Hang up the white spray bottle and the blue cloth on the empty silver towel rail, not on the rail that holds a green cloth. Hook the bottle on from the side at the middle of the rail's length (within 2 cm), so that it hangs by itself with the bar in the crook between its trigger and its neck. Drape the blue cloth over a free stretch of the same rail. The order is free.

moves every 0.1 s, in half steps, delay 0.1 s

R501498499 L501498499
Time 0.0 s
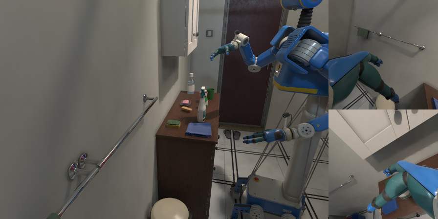C523 R593555606454538420424531558096t515488623i521606624m504606625e684584669 L603632468433544560571516568096t515512623i521394624m504394625e725579463

R501502501503498500500 L497500506499502499500
R497508506 L490502516497506497500
R491518511508494500500 L476506535493514496500
R484528515514490500500 L463510556489524494500
R479536518518488501500 L454514568487528493500
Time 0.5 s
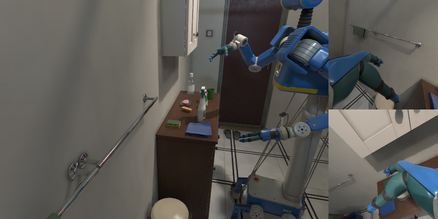C523 R591558608457542420422528556096t515488623i521606624m504606625e685583669 L599633473438547563576517562096t515512623i521394624m504394625e722579460

R477542520521488501500 L449518571486530491500
R480544520521486501500 L447518572484532490500
R480544520520486500500 L447518572484532490500
R480544520520486500500 L447516572484532490500
R480544520521488501500 L446518573484532490500
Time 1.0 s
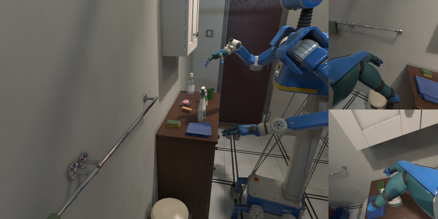C523 R586571613466556424416518551096t515488623i521606624m504606625e687582671 L587639492461560570592517537096t515512623i521394624m504394625e702582443

R480544520521488501500 L446516576484532490500
R480544520520486500500e496500499 L445516575484532490500
R480544520520486500500 L446514576484532490500
R480544520518486501500 L447514578484532490500
R480544520520488503500 L450514578484532490500
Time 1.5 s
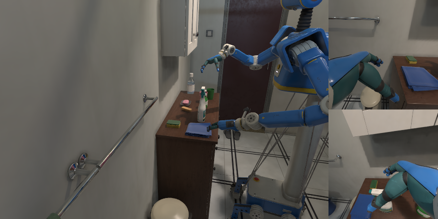C523 R580583618475569432410509542096t515488623i521606624m504606625e686580672 L573644512487572569599511507096t515512623i521394624m504394625e665579431

R482542521521488501500 L452514576484532490500
R483542520520486500500 L452516576486530491500
R482540521518486501500 L453516572486530491500
R486534517516490501500 L463512559487524493500
R491522511511494500500 L473504538492516494500
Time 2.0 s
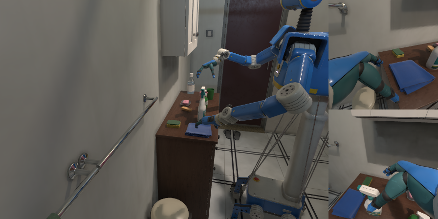C523 R575595624482580442405502532096t515488623i521606624m504606625e683579672 L561650531511580559598503479096t515512623i521394624m504394625e624571438

R499510504 L489500523494510497500
R503502500
hold
hold
hold
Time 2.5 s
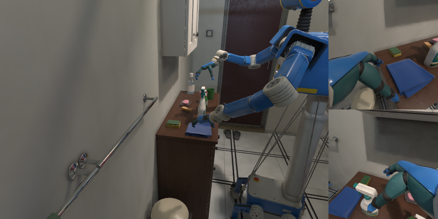C523 R574598625483582445405501530096t515488623i521606624m504606625e682578672 L559651535515582555596500473096t515512623i521394624m504394625e613566444

hold
hold
R504496501 L506494503
R504494501 L506494503
hold
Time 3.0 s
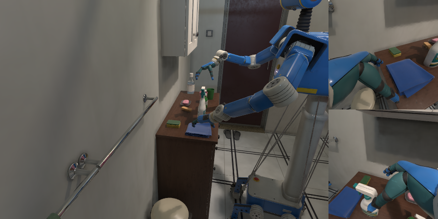C523 R574598625483582445405501530096t515488623i521606624m504606625e682578672 L559650535516582556596500473096t515512623i521394624m504394625e613566444

hold
hold
R501506496501498501500t500501500 L504506510t500499500
R500518489t500506502i500496501m500498500 L506518523500502500500t500493502i500504501m500503500e490520518
R499534479500498500500t500504501m500495500 L514536542t500496501m500505500e490542530
R494546472500496500500t500513501i500486501m500488500 L517550557500502500500t500487501i500514501m500512500
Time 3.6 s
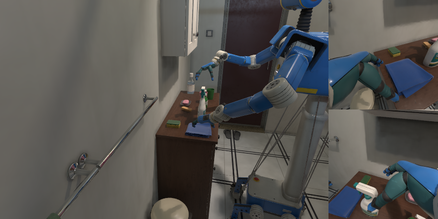C523 R574600624483582445404500529096t515490624i521604625m504606625e682579671 L560652537516582555596500473096t515510624i521396625m504394625e613568445

R492550469t500512500i500487500m500488500 L517558559t500488500i500513500m500512500
R490546470t500510500i500490500m500488500 L511552551t500490500i500510500m500512500
R493540470499498501500t500509500m500489500 L511546540t500495500i500502500m500503500
R497532475i500495500m500497500 L511538531t500484500i500510500m500507500
R499520482t500503500i500497500m500496500 L510526521t500496500i500502500m500502500
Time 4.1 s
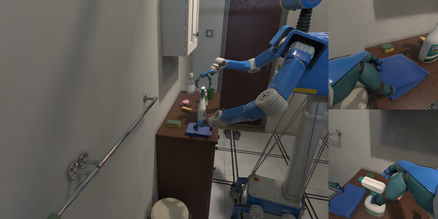C523 R571611617485582445404501527070t515504625i521589626m504590625e680586666 L563665550517582555596499472070t515496625i521411626m504410625e613583455

R500512489t500503500i500497500m500495500 L507514513t500489499i500508500m500506500
Ri500496500 L503506506t500507500i500496500m500499500
Rt500500499i500499500m500499500 L501500501t500507500m500499500
Rt500511499i500492499m500496499
Rt500503500i500496500m500495500
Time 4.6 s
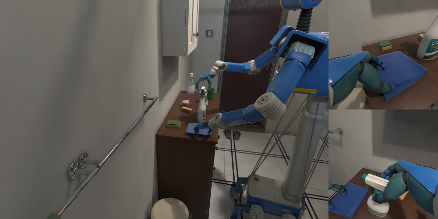C523 R570616614485582444404500527057t515511625i521583626m504582625e679588664 L564671554516582555596500472062t515490625i521414626m504413625e614588459

Rt500504500i500495500 Lm500499500
Rt500503500i500495500m500496500
Ri500495500m500495500
Rt500504500i500495500m500495500 Lm500499500
Rt500504500i500495500m500495500
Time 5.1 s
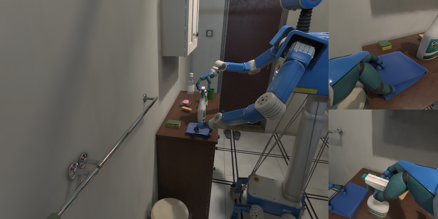C523 R570616614485582444404500527042t515518624i521575625m504576625e679588664 L564671554516582555596500472066t515493625i521413626m504413625e614588459

Rt500504500i500495500m500495500
Rt500504500i500495500m500495500
Rt500504500i500495500m500495500
Rt500504500i500495500m500495500
Rt500504500i500495500m500495500
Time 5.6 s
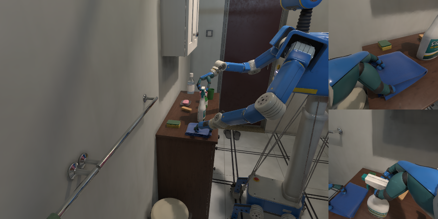C523 R570616614485582444404500527029t515524624i521567625m504568625e679588664 L564671554516582555596500472066t515493625i521413626m504413625e614588459

Rt500504500i500494500m500495500
Rt500504500i500494500m500495500
R503498500t500506499i500496499m500498499
Rt501517495i500490496m500496498
Rt502528490i499484493m500493496
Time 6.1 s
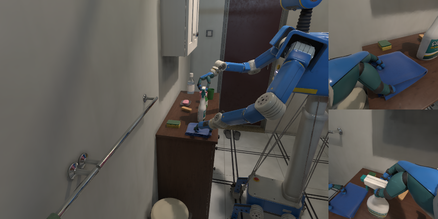C523 R570616614485582444404500527020t515527625i521562626m504563625e679587664 L564671554516582555596500472066t515493625i521413626m504413625e614588459

Rt503529489i499482492m500491496
Rt503529489i499480492m500489496
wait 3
Lm499499501
L501500501
L503502503m499499500
L504502504
Lt500497500i500503500m500504500
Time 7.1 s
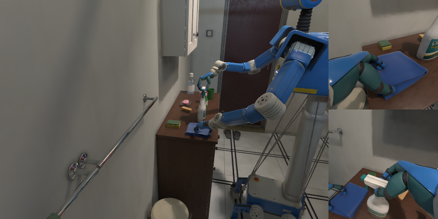C523 R570616614485582445404500527018t516529624i522561625m504562625e679588664 L564671554516582555596500472066t515493625i521413626m504412626e614588459

L503500503m501505500
Li500503500m501505500
Lt500497500i500504500m500505500
L503500500i500504500m500505500
Lt500497500i500504500
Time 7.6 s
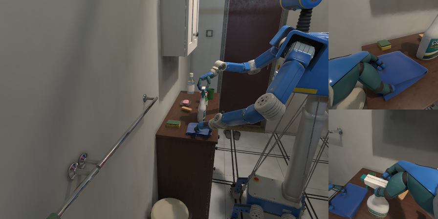C523 R570616614485582444404500527018t516529624i522561625m504562625e679588664 L564671554516582555596500472060t515491625i521416626m504416625e615589459

L504500501t500497500
L504500501t500500499i500501500m500501500
L504502501t500489499i500507499m500505499
Lt501479497i500514498m500509499
Lt501479496i500514497m500510498
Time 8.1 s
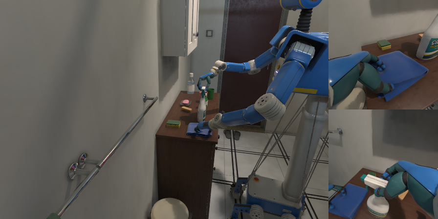C523 R570616614485582445404500527018t516529624i522561625m504562625e679588664 L564672555516582555596500472050t516486624i521422626m504420625e615589460

L503500500t500489498i500509499m500509499
Lt499499500i500503500m500506500
L503502503t499504502i500500501
Lt499505502m499503501
Li500499501
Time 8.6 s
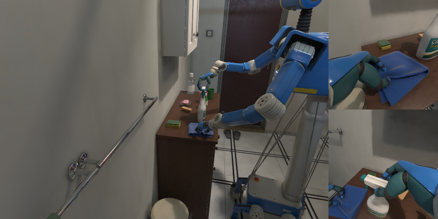C523 R570616614485582444404500527018t516529624i522561625m504562625e679588664 L564672555516582555596500472021t516469622i521435624m505430624e615589460

Lt500503501m500502501
hold
Lm500502500
Lt500502500i500499500m499500500
L504504501t500503500i500497500m499498500
Lt500503500i500495500m500497500
L504502499m500497501
Lm500497502
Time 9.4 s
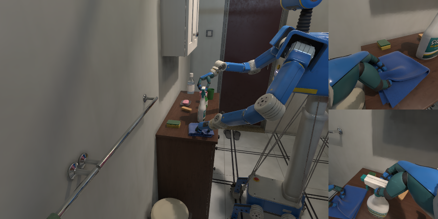C523 R570616614485582445404500527018t516529624i522561625m504562625e679588664 L564672555516582555596500472030t515476624i521431625m504431624e615590460

L503502500t500496500i500503500m500502501
Lm500503501
Lm499503501
L504504501t500497500i500503500m499504500
Lt500497500i500503500m500504500
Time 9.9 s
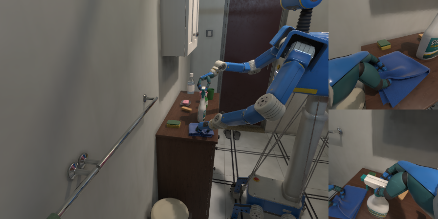C523 R570616614485582444404500527018t516529624i522561625m504562625e679588664 L564672555516582555596500472025t515473624i521433625m504433625e615590460

Lt500497500i500503500m500504500
L504502499t500497500i500503500m500504500
L506502500t499497500i500503500m500504500
L506504500t499497500i500503500m500504500
Lt500502500i500504500m499504500
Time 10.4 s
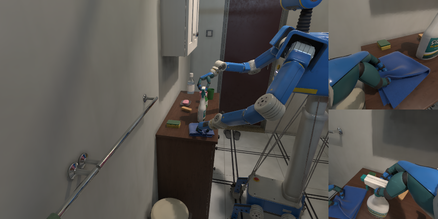C523 R570616614485582444404500527018t516529624i522561625m504562625e679588664 L564672555516582555596500472016t515468624i521438625m505437625e615590460

Lm499498500
Rt504529489m501489495 Li500504500
Li500504500
Li500504500m500498501
Li500504500m500498501
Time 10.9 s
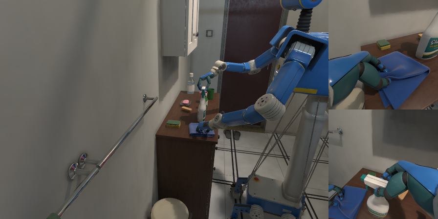C523 R570616614485582444404500527018t516529624i522561625m504562625e679588664 L564672555516582556596500472016t515471624i521443625m504437624e615590460

Li500505500
Li500505500
L501502499i500506499
Li500507498
Lt500495499i500504498
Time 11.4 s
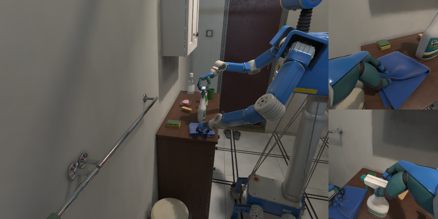C523 R570616614485582444404500527018t516529624i522561625m504562625e679588664 L564672555516582556596500472014t515471624i521447626m504437624e615590460

Lt501484496i499510496m500502500
Lt503473490i498516492m500506498
Lt503472489i497519491m500507498
Li498520490m500506498
Lt504474489
Lt504473489i497522490m500505499
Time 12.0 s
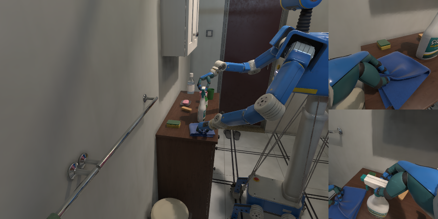C523 R570616614485582444404500527018t516529624i522561625m504562625e679588664 L564673555516582555596500472005t515465623i521449625m505442622e615590461

R503494500e500504494 L504498499
R503486500 L504486499m500505499
R501472499 L503468497t504471488i497523489m500505499
R501446499501502501500 L501440499
R503428500501506501500 L501414499m500505498
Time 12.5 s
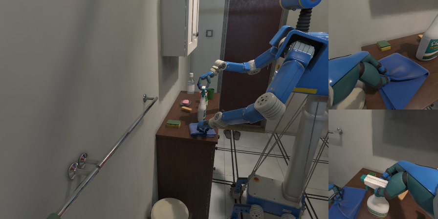C523 R570613614485582445404501527018t516528624i522561625m504562625e679588664 L564669555516582555596499472003t515466624i521450625m505445623e615588459

R506426503500516500500 L504400499t504469487
R506436506499526501500 L507396499
R506454509499534501500t505530488i497480492 L504394501500500503500e477438474
R504470507500534500500 L501394501497500506500e477436477
R503476508500534500500 L499396499494498508500e482440482
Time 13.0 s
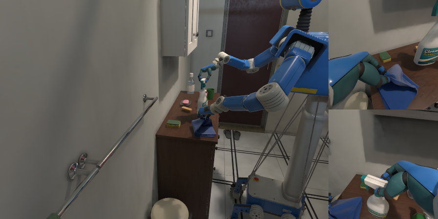C523 R570600615474582449411500546018t516529624i520561625m504562625e677585665 L564644555515582555596501473003t515465624i521450626m504445623e610574451

R503474508501536501500i501481493 L497394497494498511500e487442482
R504472507501536501500 L499390496494498514500e490442482
R503472506500534500500 L501390493493496516500e492442483
R503472506500534500500 L500388494490494518500m500505498
R503474506500534500500e470496484 L500390494489494520500i497523488
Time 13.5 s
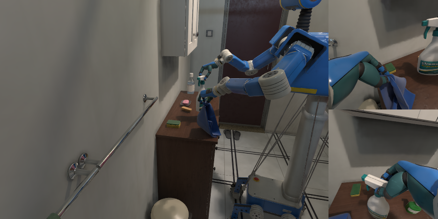C523 R569595618459582459430500571018t516529624i520561626m504561625e673588660 L562616554503587550596510475003t515465624i521449626m504445623e607559446

R503474506500534500500i499480492e466480497 L500390494489496520500
R501474507500534500500e460458511 L500386492489496520500
R501472510500536500500e456444518 L499384490487494521500
R503474508500536500500e455444514 L499384490489494523500
R504474507500534500500e456452504 L496388490490494521500
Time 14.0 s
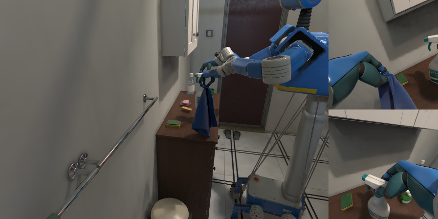C523 R568590620449582474455500589018t516529624i518562626m504561625e664582661 L560588551485590540594525478002t515464624i522448626m504445623e605543444

R504474507500534500500e458458497 L496388490489494520500
R503472506500534500500t503530488m501491496e456462490 L496388493487494521500
R501474504500534500500e455462486 L494388494487494521500
R501472504500534500500e456464481 L494386494489494523500
R501474504500536500500e455454483 L496382493489494523500
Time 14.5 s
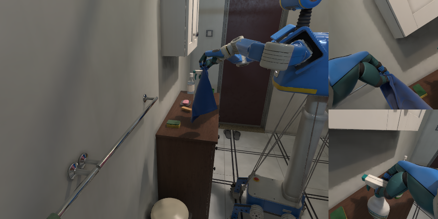C523 R567585622443582491485500599018t515529624i518562626m505562625e653571660 L557560549466589530589541480002t515464624i522448626m504445624e604531445

R503474503500534500500e453424493 L499386493489494520500
R501474504500534500500e452386500 L499384493489494520500
R503472508500534500500e456376496 L499392496489494520500
R504474510499532499500e465394487 L499402496491496520500
R504478507499522499500e476430484 L501426499493496516500
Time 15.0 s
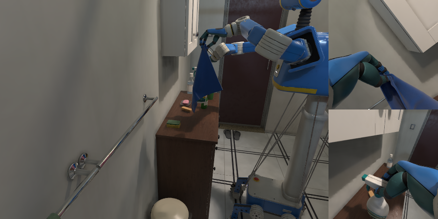C523 R566581624443582509516500599018t515529624i518562626m505562625e642549658 L554531547449584519582554480002t515463624i522448626m504445624e601521450

R506482503500514500500e486456489 L503448497496498510500
R506488500e492482491 L504474499497498506500
Re497496497
hold
L507496501
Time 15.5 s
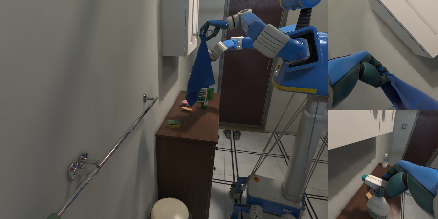C523 R566579625445582514524500597018t515529624i518562626m505562625e638539655 L553523546443581515579558480002t515463624i522448626m504445624e600518452

Rt503529488
hold
R508490500 L508496500
R510490499 L510494499
R510490499e499494499 L510494499
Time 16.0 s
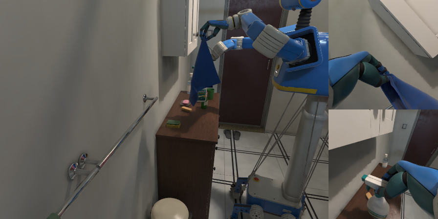C523 R566579625445582514524500597018t515529624i518562626m505562625e638539656 L553523546444581515579558480002t515463624i522448626m504445624e600518452

Re497490497
hold
hold
hold
hold
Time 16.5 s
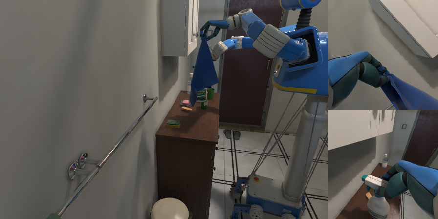C523 R566579624445582514524500597018t515529624i518562626m505562625e638538656 L554523546444581515579558480002t515463624i522448626m504445624e600518452

hold
hold
hold
hold
hold
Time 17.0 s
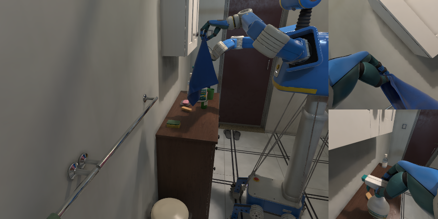C523 R566579624445582514524500597018t515529624i518562626m505562625e638538656 L554523546444581515579558480002t515463624i522448626m504445624e600518452

hold
hold
hold
hold
hold
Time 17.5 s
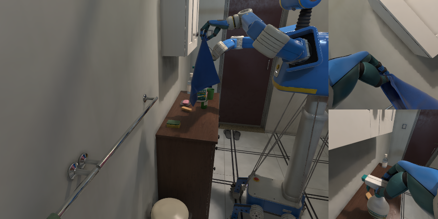C523 R566579624445582514524500597018t515529624i518562626m505562625e638538656 L554523546444581515579558480002t515463624i522448626m504445624e600518452

hold
hold
hold
hold
hold
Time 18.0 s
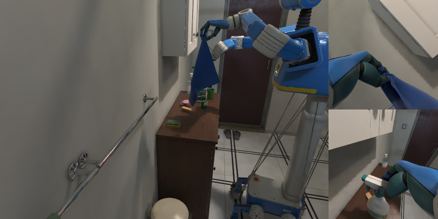C523 R566579624445582514524500597018t515529624i518562626m505562625e638538656 L554523546444581515579558480002t515463624i522448626m504445624e600518452

hold
hold
hold
hold
hold
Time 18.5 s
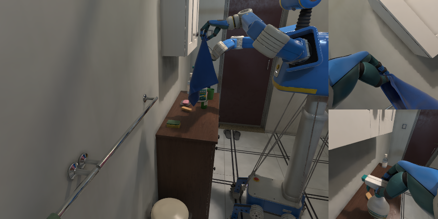C523 R566579624445582514524500597018t515529624i518562626m505562625e638538656 L554523546444581515579558480002t515463624i522448626m504445624e600518452

hold
hold
hold
hold
B500501500
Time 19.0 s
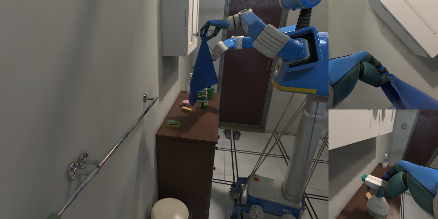C523 R566579624445582514524500597018t515529624i518562626m505562625e638538656 L554523546444581515579558480002t515463624i522448626m504445624e600518452

B500505500
B499511500
B499518500
B499524500
B498530500
